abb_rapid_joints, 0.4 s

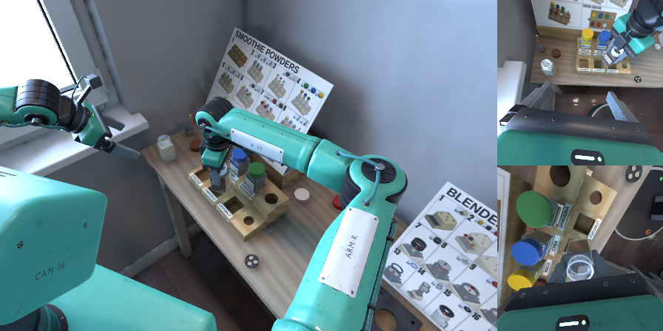R joints 89 11 -93 89 -90 87 -18, 570 48 940, 0 0 -100, -100 -9 0, 46. L joints 129 76 -122 136 -95 53 -155, 490 262 1066, 50 -37 -79, -60 -80 0, 110. Torso joints 617. Base. Camera 64 -219 1624, 62 22 -75, 36 -93 2
T_ROB_R: MoveAbsJ [89.5,11.4,-93.2,88.8,-90.3,86.6,-17.7], vmax, fine, tool0;
T_ROB_R: g_MoveTo 45.7;
T_ROB_L: MoveAbsJ [129.3,76.3,-122.0,135.6,-94.9,52.8,-154.6], vmax, fine, tool0;
T_ROB_L: g_MoveTo 110.0;
Set_torso [616.9];
Set_base [0.0,0.0,0.0];

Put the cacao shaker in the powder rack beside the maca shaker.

T_ROB_R: MoveAbsJ [89.3,6.9,-93.0,82.1,-90.3,86.6,-36.9], vmax, fine, tool0;
T_ROB_R: g_MoveTo 39.7;
